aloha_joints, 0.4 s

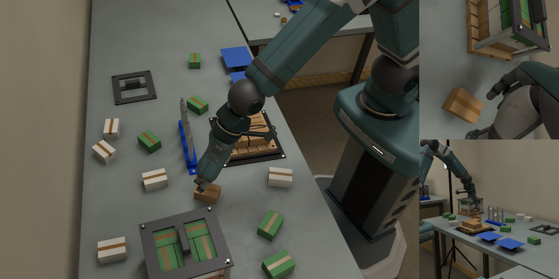R joints -1 22 110 18 -38, 594 -3 74, -2 -37 -93, 84 50 -22, 37, tips 15 11 124, 15 82 126, 6 43 74. Torso joints 523. Base. Camera 826 483 769, -30 -62 -72, -90 44 -1
[-0.010, 0.388, 1.920, 0.319, -0.666, 0.38, 0.015, 0.011, 0.124, 0.015, 0.082, 0.126, 0.006, 0.043, 0.074, 0.523, 0.000, 0.000, 0.000]

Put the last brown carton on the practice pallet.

[-0.026, 0.407, 1.916, 0.289, -0.686, 0.38, 0.015, 0.011, 0.124, 0.015, 0.082, 0.126, 0.006, 0.043, 0.074, 0.524, 0.000, 0.000, 0.000]
